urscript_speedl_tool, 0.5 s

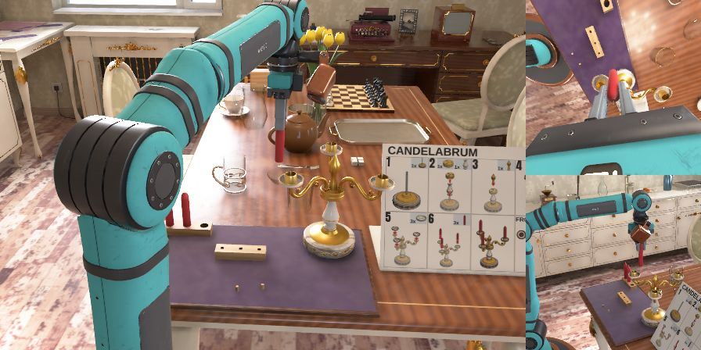R 40 388 1005, -1 100 0, 17 0 99, 19. Camera 730, 0 46 89, 100 0 0

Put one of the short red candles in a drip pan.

speedl(in_tool([-0.269, -0.029, -0.025, 0.00, 0.00, 0.00]), a=5)
rq_move(255)
